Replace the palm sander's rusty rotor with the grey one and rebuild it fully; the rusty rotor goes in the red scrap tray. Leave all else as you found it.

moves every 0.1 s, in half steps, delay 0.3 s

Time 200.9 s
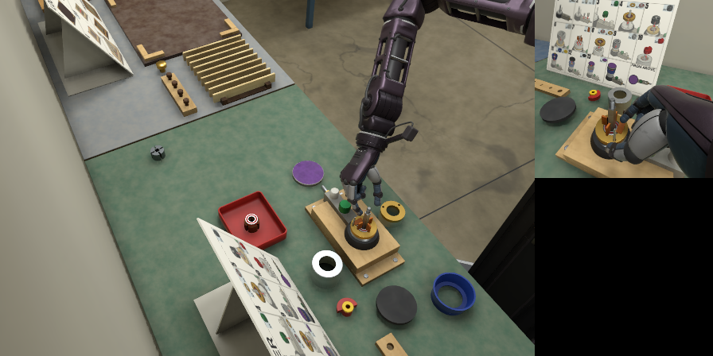C551 R552691384530581450413501450019t513517604i513562605m505536563r492534556l482533550e580619470

hold
hold
hold
R499502498
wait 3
R503506497
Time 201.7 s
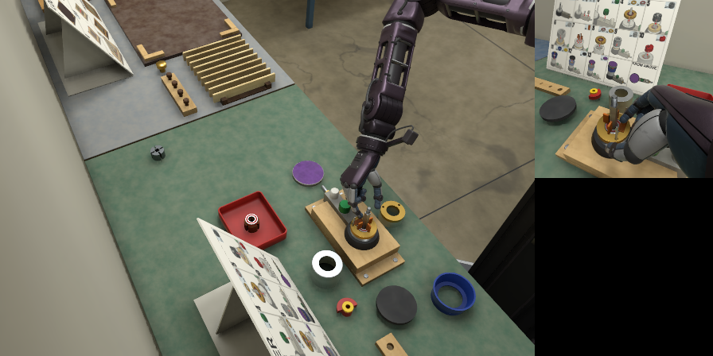C551 R552691384529581450413500450019t513517604i513562605m505536563r492534556l482533550e580620469

R503512497498498501500
R503514497
R501512497
R501508497
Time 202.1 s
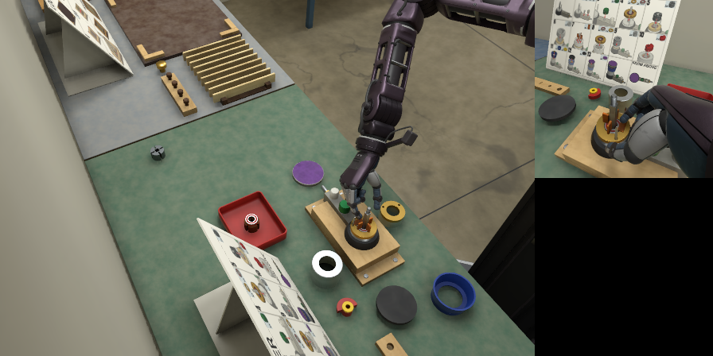C551 R552692384530581450413500450019t513517604i513562605m505536563r492534556l482533550e580620469

R501506497
hold
hold
Ri499501500
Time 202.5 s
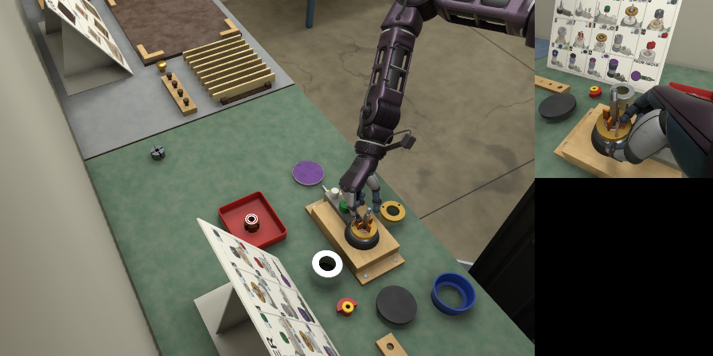C551 R552694383530581449414500449019t513517604i513561605m505536563r492534556l482533550e580622469

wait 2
R502502499
R503500501i499502500
R503500503
R502500506
R502502506
R502502506
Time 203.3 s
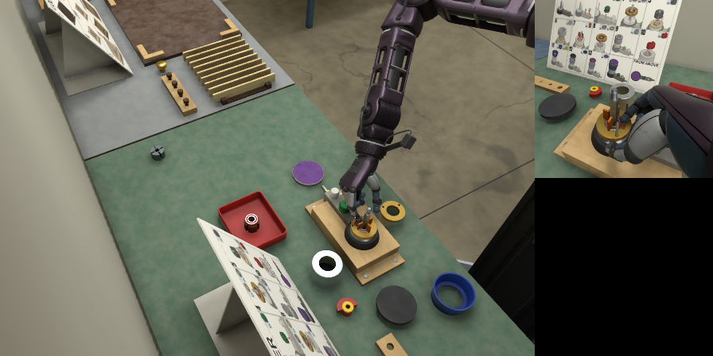C551 R552694384530581449414499449019t513517604i513562605m505536563r492534556l482533550e580622469

R504502505i500500501
R504502505
R503502503i500499500
hold
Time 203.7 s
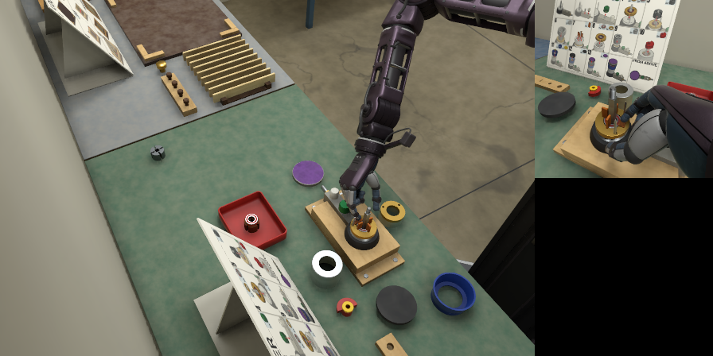C551 R552694385530581449414499449020t513517604i512563605m505536563r492534556l482533550e581621470

hold
Ri499499500
hold
Ri499499500
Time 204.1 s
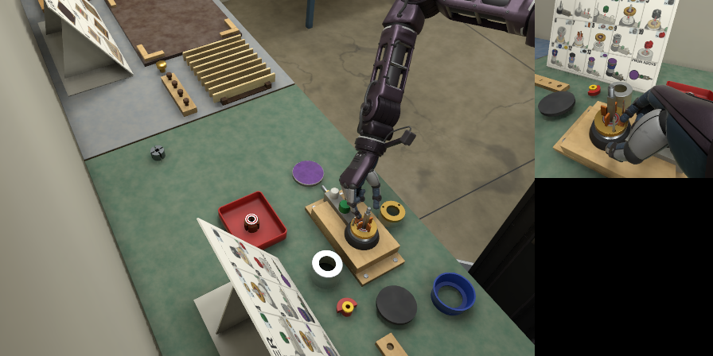C551 R552694386530581449414499449020t513517604i513562605m505536563r492534556l482533550e581621470

hold
hold
hold
hold
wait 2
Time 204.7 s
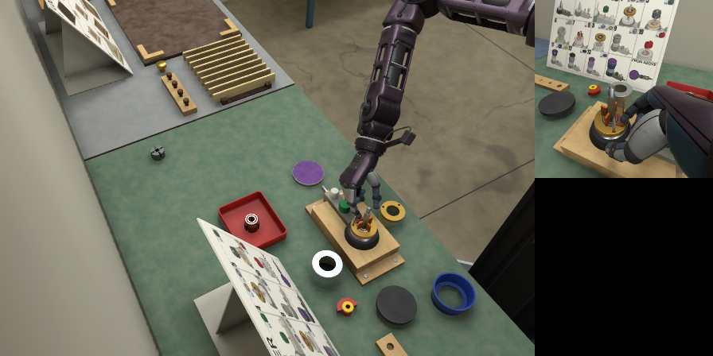C551 R552694386530581449414499449020t513517604i512562605m505536563r492534556l482533550e581621470

R502498499
R502494499
R503494495
R503494489
R503498484i501500500
R503498484
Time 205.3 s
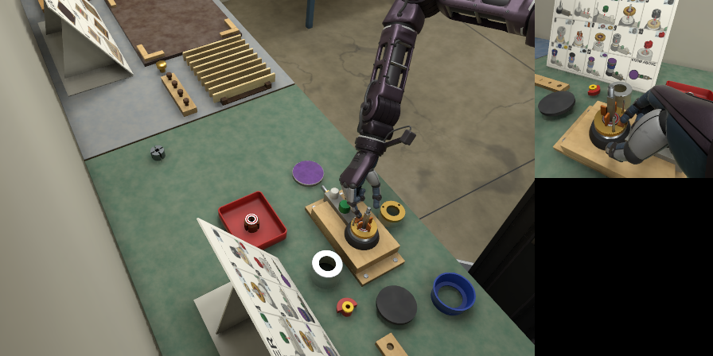C551 R552693386530581449414500449019t513517604i512562605m505536563r492534556l482533550e581620470

R503500489
hold
hold
hold
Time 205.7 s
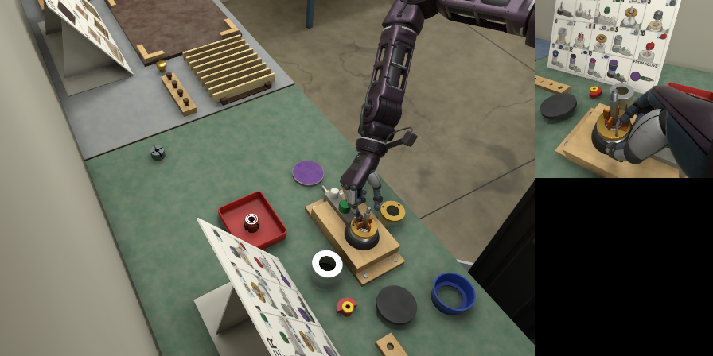C551 R552693384530581449414500449019t513517604i513562605m505536563r492534556l482533550e580621469

R501502497
R501506497
R502508499
R503506501
R503502503
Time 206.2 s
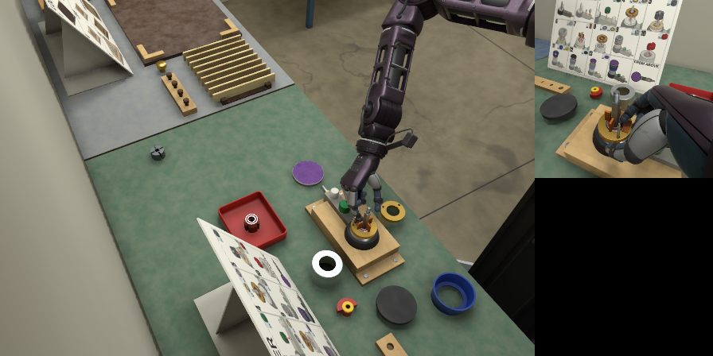C551 R552693383530581449414500449019t513517604i513562605m505536563r492534556l482533550e580622469

R501500504
R501500504
R501498504
R503494501
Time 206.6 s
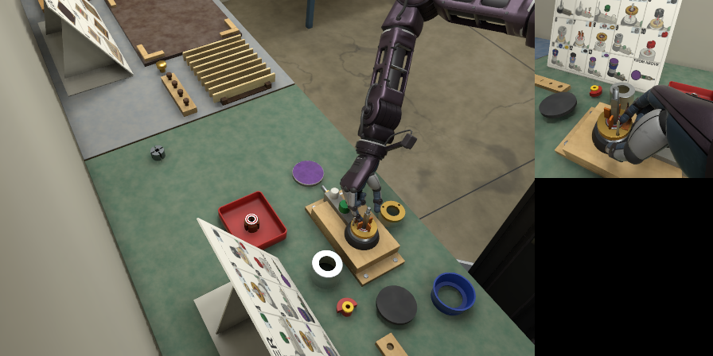C551 R553694384530581449414500449019t513517604i513562605m505536563r492534556l482533550e580622469

R502490499
hold
R502496499
hold
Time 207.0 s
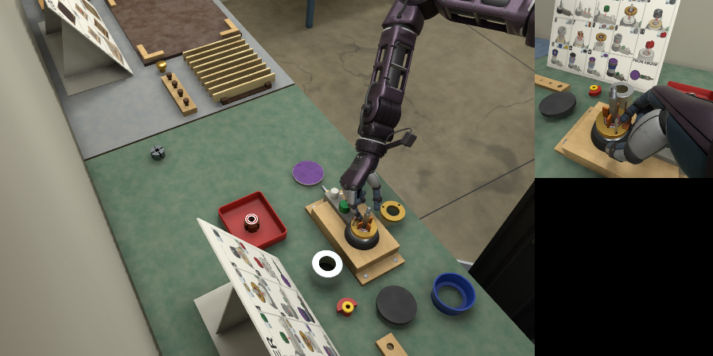C551 R552693385530581449414500449019t513517604i513562605m505536563r492534556l482533550e581621470

hold
hold
R494500502500498500500
R485498505500496500500
R477498501
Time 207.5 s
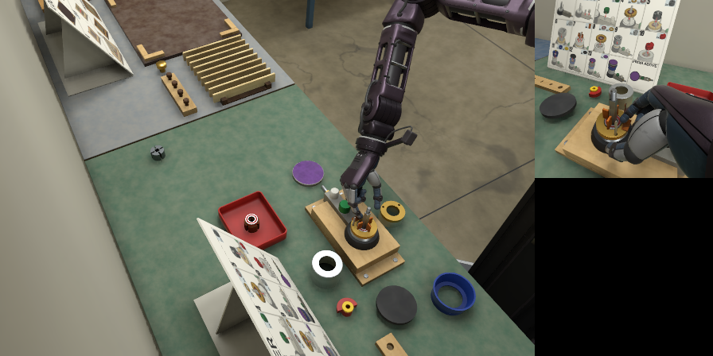C551 R552693385530581449414500449019t513517604i513562605m505536563r492534556l482533550e581620470

R475500493
R477502486
R476500485
hold
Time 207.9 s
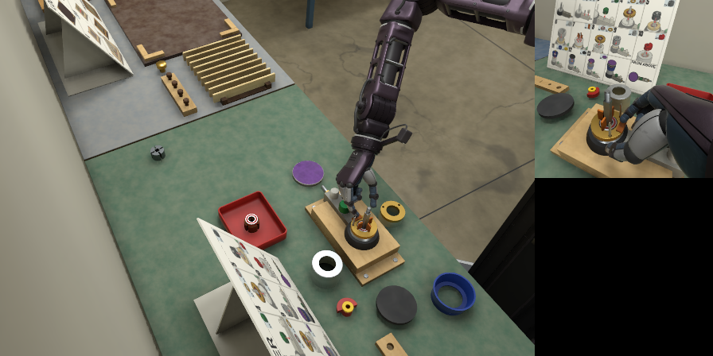C551 R550692386531581449415500448019t513517604i513562605m505536563r492534556l482533550e578618468

hold
hold
R502500499
hold
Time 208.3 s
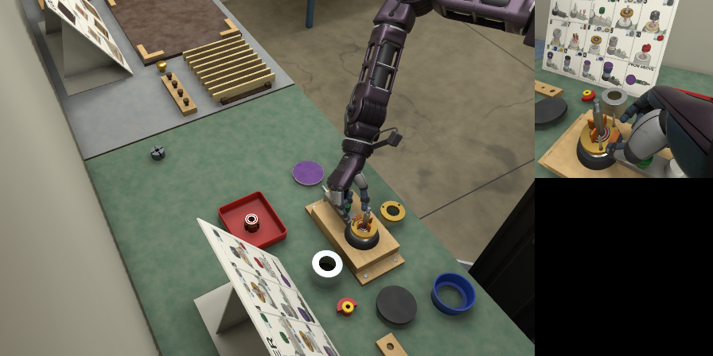C551 R545693383531581449415500448019t513517604i513562605m505536563r492534556l482533550e575616464

R503502495
R504508494503502501500
R505510496
R504510499500502500500
